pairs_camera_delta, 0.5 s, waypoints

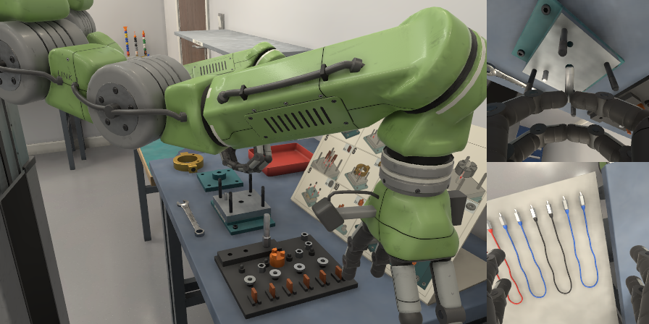R 155 157 434, 1 92 38, -14 -37 92, 126, tips 18 -74 147, 18 74 147, -18 74 147, -18 -74 147. L -7 24 930, -23 97 -1, 84 20 -51, 2, tips 18 9 130, 18 -8 131, -18 -6 130, -18 5 130. Base. Camera 481, -1 -93 -38

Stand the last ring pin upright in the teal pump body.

R: position x=+0 y=+0 z=+0 index index_x=+0 index_y=+0 index_z=+0 middle middle_x=+0 middle_y=+0 middle_z=+0 ring ring_x=+0 ring_y=+0 ring_z=+0 | L: position x=+4 y=+6 z=+5 rotation rx=-15.1 ry=-5.6 rz=+7.6 grip=-2 thumb thumb_x=+0 thumb_y=-5 thumb_z=-3 index index_x=+0 index_y=+9 index_z=-5 middle middle_x=+0 middle_y=+8 middle_z=-5 ring ring_x=+0 ring_y=-8 ring_z=-5
